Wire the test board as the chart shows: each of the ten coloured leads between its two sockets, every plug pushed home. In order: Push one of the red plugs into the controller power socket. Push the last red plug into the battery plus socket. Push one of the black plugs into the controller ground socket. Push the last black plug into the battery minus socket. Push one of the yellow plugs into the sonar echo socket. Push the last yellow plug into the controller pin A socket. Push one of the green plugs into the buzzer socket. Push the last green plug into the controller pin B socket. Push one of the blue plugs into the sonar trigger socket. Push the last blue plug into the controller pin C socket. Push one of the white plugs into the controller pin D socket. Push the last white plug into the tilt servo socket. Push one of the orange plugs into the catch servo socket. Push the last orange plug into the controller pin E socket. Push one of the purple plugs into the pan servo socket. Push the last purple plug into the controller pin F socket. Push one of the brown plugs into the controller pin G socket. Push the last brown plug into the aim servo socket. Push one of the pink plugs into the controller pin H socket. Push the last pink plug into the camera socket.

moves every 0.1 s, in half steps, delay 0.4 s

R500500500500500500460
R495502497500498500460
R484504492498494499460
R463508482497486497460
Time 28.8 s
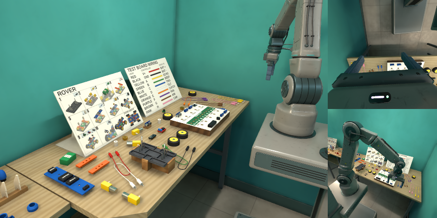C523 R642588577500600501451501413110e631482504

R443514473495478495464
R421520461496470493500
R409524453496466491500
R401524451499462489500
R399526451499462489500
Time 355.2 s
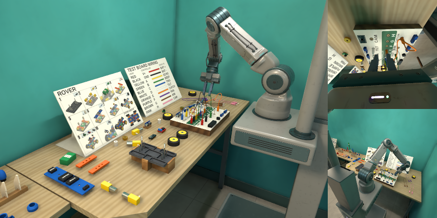C523 R565624605477588458588500452022e564519563

R508502554524526479500
R508500554523526477500
R508500556523526475500
R508500556521526475500
R508500554521526475500
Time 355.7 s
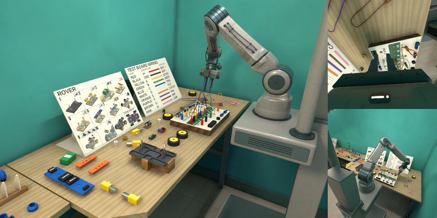C523 R567623619485598484574500433022e561517557

R508500554519526474500
R508500554517526474500
R508500556515526473500
R510500554516526471500
R511504553514526471500
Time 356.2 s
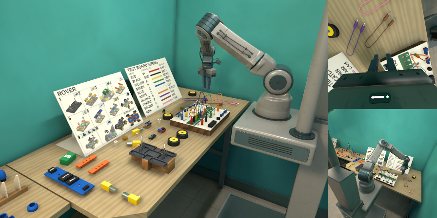C523 R569622632505600504557500418022e552525553

R510508550512526470500
R509516544512526470500
R507526537510526470500
R504536532508526469500
R506542533506526469500
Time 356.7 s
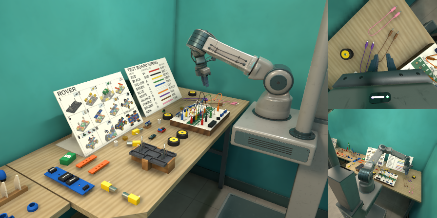C523 R571623646531594512536500407022e544542554

R506544531504526470500
R507546527504524470500
R508550523503522474500
R508554519501518480500
R511550513500512485500
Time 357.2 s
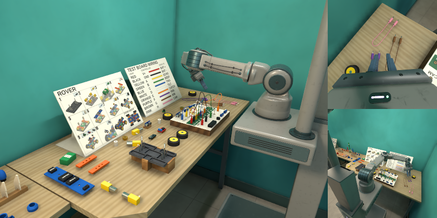C523 R573631655558581508513500401022e543565563

R511546507500506492500
R508534502
R504522499
hold
R500502500
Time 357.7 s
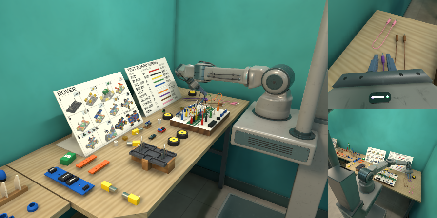C523 R575643660573568498497500400022e554584577

hold
hold
hold
R502504501
R502508499500498500500
R502512499
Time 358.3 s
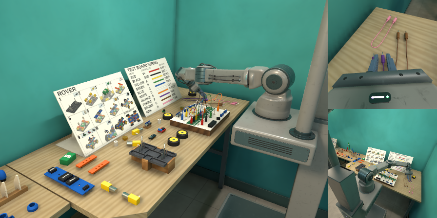C523 R576647660573568498497500400022e556588578

R501512498
R500512500
R500512500
R500512500
R502512501
R502512501
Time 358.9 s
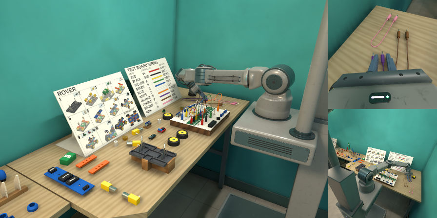C523 R576650660573568499498500400022e556589578

R500512500
R500500500
hold
hold
hold
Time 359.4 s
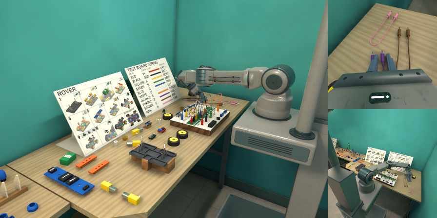C523 R576652660573568499498501400022e557591579

hold
hold
R498500499500500500478
hold
hold
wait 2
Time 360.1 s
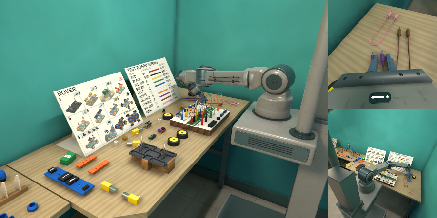C523 R576652660573568499498500400022e557590578

hold
R500498500
R500492500
R500484500500498500500
R501474502500494500500
R501466504499488502500
R498460506501482504500
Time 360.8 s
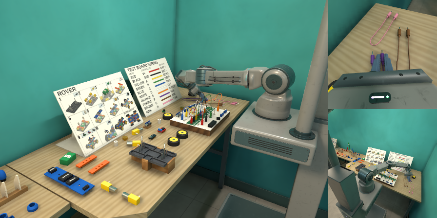C523 R576652660573568499498500400010e557590579

R496456507500476506500
R496454507498468506500
R497454510498464506500
R497456510498462506500
R497458512498460508500
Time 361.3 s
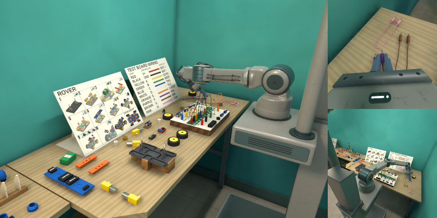C523 R576643661571570508510501401010e549584572

R495458511496460507500
R495458511496460507500
R495458511496460507500
R497456512496460507500
R496458509494460507500
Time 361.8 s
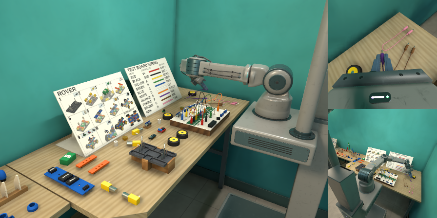C523 R575633664561574526539500408010e542574563

R496458509494460507500
R496458509495460505500e523410498
R495458511495460505500e532406502
R495458511493460504500e538412506
R496458509492460506500
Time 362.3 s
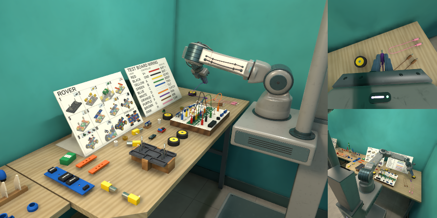C523 R574622666544579542569500427010e540557557

R496458509492460506500
R494458509491460504500
R494458509491460502500
R494458509491460502500
R496458509491460504500
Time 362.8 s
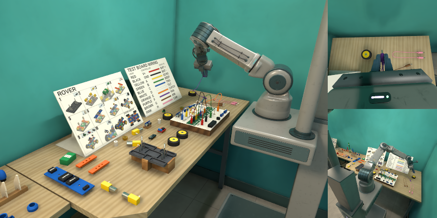C523 R573611669524583550590500456010e548535557

R494458509491460502500
R494458509491460502500
R492458506492460500500
R496458509492460500500
R494458509490460499500
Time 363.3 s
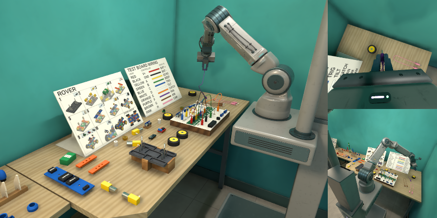C523 R571599672503587549600500493010e566515562

R494458509490460499500
R493462504492460498500
R493464502492462498500
R490468497492462498500
R489472495491460496500
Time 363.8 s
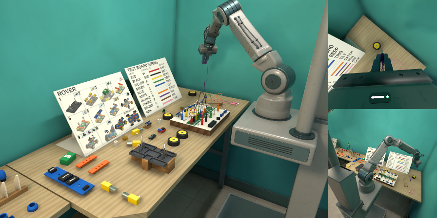C523 R570590673490591541597500525010e576509565

R486476490493460496500
R484478483493460496500
R483482479493460496500
R481486476493460494500
R480492472494460492500
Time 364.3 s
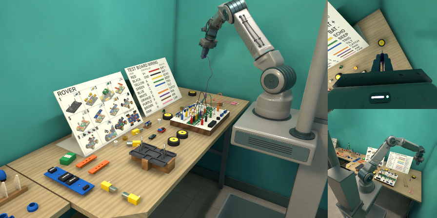C523 R567581673480593530582499557010e584508569

R478494467496460493500
R477496463495460495500
R477498463496460493500
R477500463496460493500e487502493
R475498462496460491500e484502490
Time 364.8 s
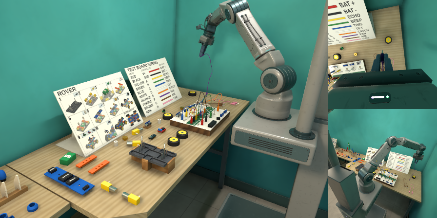C523 R563578667477596517557499582010e587508571

R477498463496460491500e484500490
R477498463498460491500e479498486
R477500463498460493500e477500484
R475500460498460491500e476500481
R477498461498460491500e475500479
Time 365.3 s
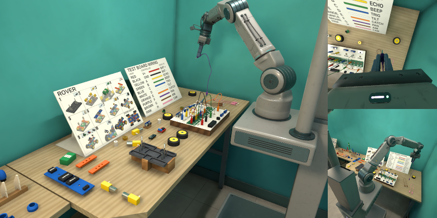C523 R557577657480598506525499597010e585507569

R479498463500460492500e471500476
R477500463500460492500e470502473
R477500463502460492500e470500471
R477498463503460490500e471500470
R477498463503460490500e469500467
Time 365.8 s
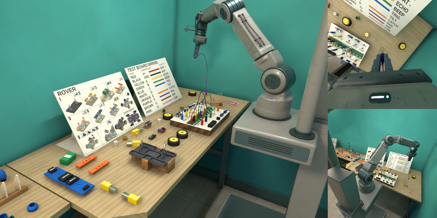C523 R550577647487599499486499599010e578507563

R477498463502460492500e470500465
R476498465504460493500e472498464
R478498465504462493500e473498460
R478498465504464493500e479496461
R480500468504464493500e481496462
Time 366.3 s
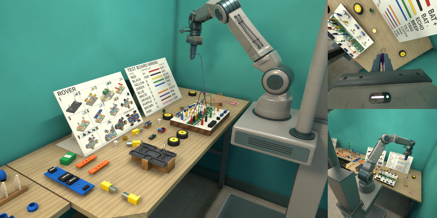C523 R545577638494600498455500590010e572507557

R483498471503468495500e484498465
R484498473503472497500e486498467
R485500477503476497500e487500472
R488500482505480497500e486500474
R491500485503484497500e489500479
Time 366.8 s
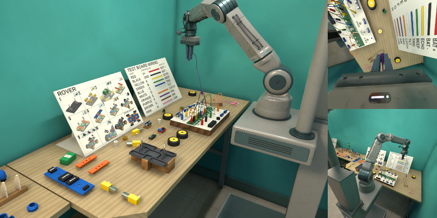C523 R539577630501600501429500570010e566506547

R493498488502488499500
R496498493500492500500
R497500495500494500500
hold
hold
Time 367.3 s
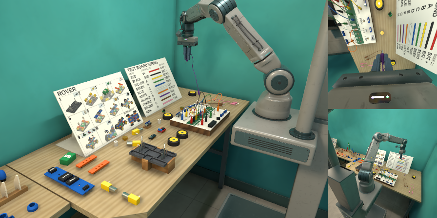C523 R536576625503600504417500556010e563505540

hold
hold
hold
hold
hold
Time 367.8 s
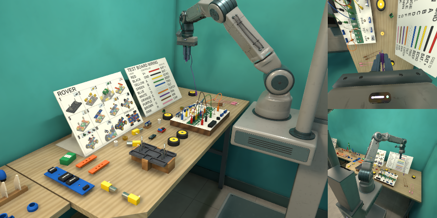C523 R536576624503600504415500553010e563505539

hold
hold
hold
hold
hold
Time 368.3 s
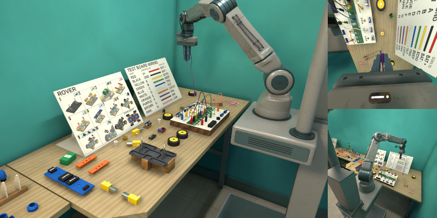C523 R536576624503600504415500553010e563505539

hold
hold
hold
hold
hold
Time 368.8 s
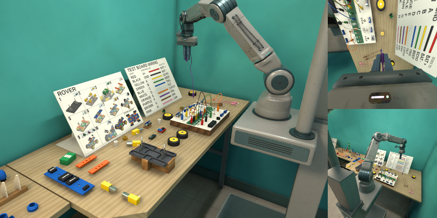C523 R536576624503600504415500553010e563505539

hold
hold
hold
hold
hold
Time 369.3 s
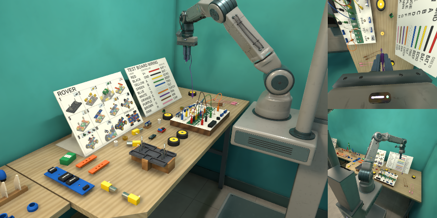C523 R536576624503600504415500553010e563505539

hold
hold
hold
hold
hold
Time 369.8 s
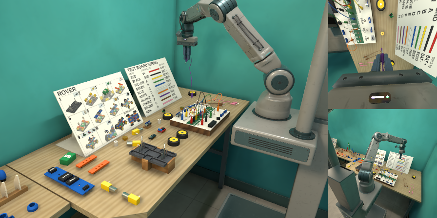C523 R536576624503600504415500553010e563505539

hold
hold
hold
hold
hold
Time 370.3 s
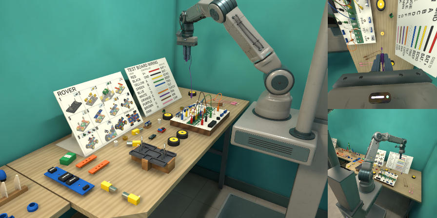C523 R536576624503600504415500553010e563505539

hold
hold
hold
hold
R499502502
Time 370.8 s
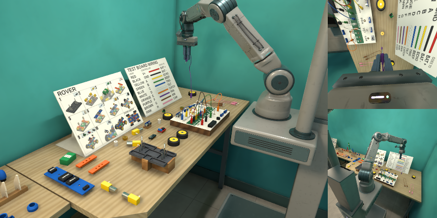C523 R536576624503600504415500553010e563505539

R499506504
R499516504
R499522502
R500530500502500499500
R501536496505500497500
R501542488507500496500
R503548482510500494500
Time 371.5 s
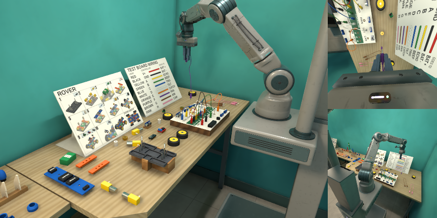C523 R536578624503600504415500553010e562506540

R505554474512500493500e467518454
R506560469515500490500e458524441
R507562456520500487500e458526425
R510562445525500484500e453534405
R512558431530500481500e453544382
